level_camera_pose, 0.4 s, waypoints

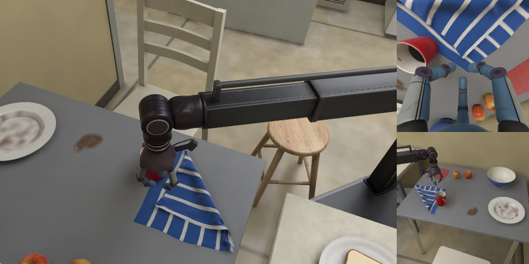R -65 771 529, 0 100 0, -16 1 -99, 26, tips 0 -23 145, 18 10 145, -17 10 145. Camera 897, 4 73 68, 100 -5 0
R484693382500600500484501401026t500500500i500500500m500500500

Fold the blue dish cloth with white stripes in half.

R484699382500600500484500401032t500499502i503502502m497502502
